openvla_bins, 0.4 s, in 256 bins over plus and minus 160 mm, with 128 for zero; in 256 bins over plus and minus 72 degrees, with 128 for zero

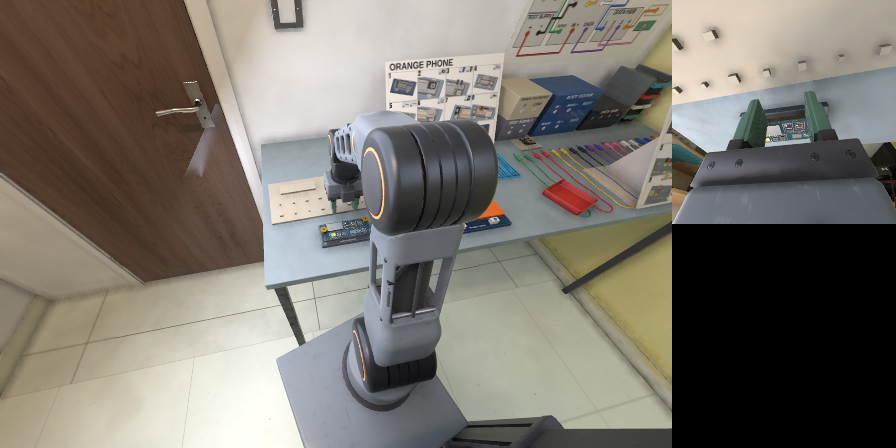R 21 -53 687, 0 64 77, 98 -16 14, 48. Base. Head -27 51. Camera 545, 0 -64 -77

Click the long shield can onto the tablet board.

169 83 168 128 127 127 149 128 128 128 128 128
